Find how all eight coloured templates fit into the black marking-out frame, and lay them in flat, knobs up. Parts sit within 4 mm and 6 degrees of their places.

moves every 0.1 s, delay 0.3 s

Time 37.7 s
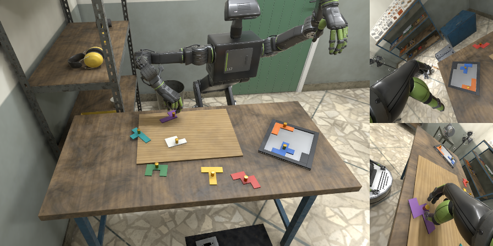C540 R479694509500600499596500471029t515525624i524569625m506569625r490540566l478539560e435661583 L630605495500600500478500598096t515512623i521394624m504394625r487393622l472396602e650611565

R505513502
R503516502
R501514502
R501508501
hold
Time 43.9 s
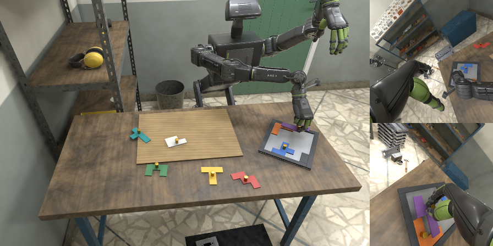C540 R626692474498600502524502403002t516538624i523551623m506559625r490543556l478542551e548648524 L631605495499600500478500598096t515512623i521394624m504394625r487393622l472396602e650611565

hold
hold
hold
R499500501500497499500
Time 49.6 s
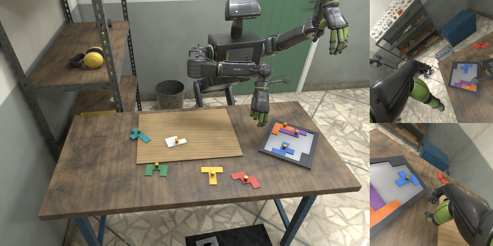C540 R576685476499600501484501401029t515525624i524569625m507569625r490540566l479539559e505640518 L631605495499600500478500598096t515512623i521394624m504394625r487393622l472396602e651611565

R434499502500519500500e459505515
R433499502500520500500e460505518
R433500501500519501500e462505520
R435499501500519501500e466506520
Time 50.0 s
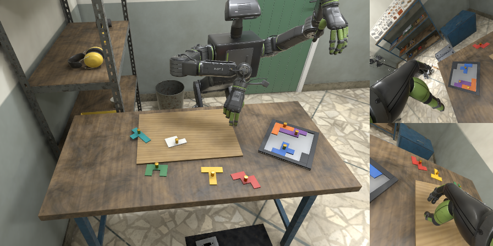C540 R547685476499600501457500410029t515525624i524569625m507569625r490540566l479539559e485641523 L630605495500600500478500598096t515512623i521394624m504394625r487393622l472396602e650611565

R435499501500519501500e468507521
R436499502500519501500e470508522
R435499502500519501500e473508522
R435498502500519500500e476507522
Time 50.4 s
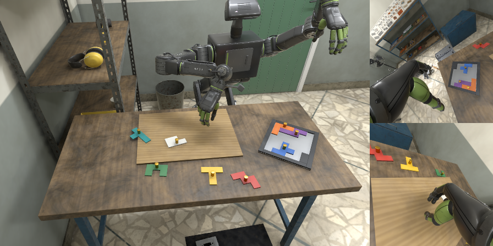C540 R519685476500600500433500426029t515525624i524569625m507569625r490540566l479539559e468643532 L630605495500600500478500598096t515512623i521394624m504394625r487393622l472396602e650611565

R435498502499519500500
R435498501499519501500
R435499502500519501500
R436500502500518501500
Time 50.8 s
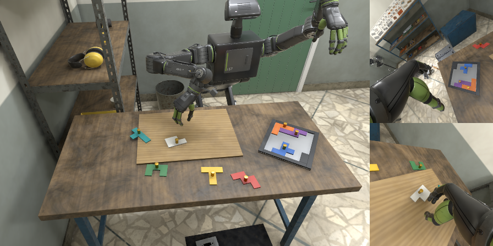C540 R491685476500600501415500447029t515525624i524569625m507569625r490540566l479539559e456647542 L630605495500600500478500598096t515512623i521394624m504394625r487393622l472396602e650611565

R437501502499518500500e490504513
R444505502499517500500e493502510
R452511502500515501500
R467515501500510501500
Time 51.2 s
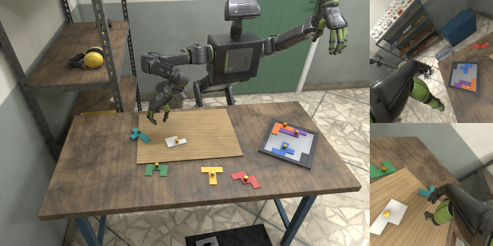C540 R462685476500600500404500473029t515525624i524569625m507569625r490540566l479539559e449651549 L630605495500600500478500598096t515512623i521394624m504394625r487393622l472396602e650611565

R484515501
R496511501
R501504501
hold
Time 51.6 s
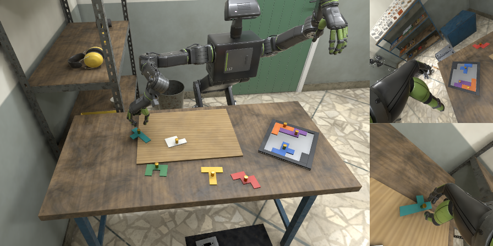C540 R441690477500600500400500493029t515525624i524569625m507569625r490540566l479539559e447652552 L630605495500600500478500598096t515512623i521394624m504394625r487393622l472396602e651611565

hold
R501499501
hold
hold
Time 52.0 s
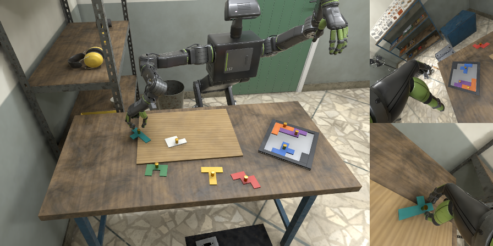C540 R440693477500600500400500494029t515525624i524569625m507569625r490540566l479539559e447653553 L630605495500600500478500598096t515512623i521394624m504394625r487393622l472396602e651611565

hold
hold
hold
R502498501
R503498501
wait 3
R501506500
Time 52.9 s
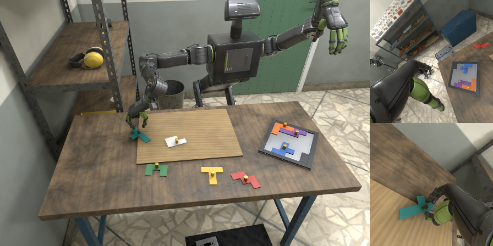C540 R441693476500600500400500494029t515525624i524569625m507569625r490540566l479539559e447653553 L630605495500600500478500598096t515512623i521394624m504394625r487393622l472396602e651611565

R502513500
R502514500
R501511501
R501506501
hold
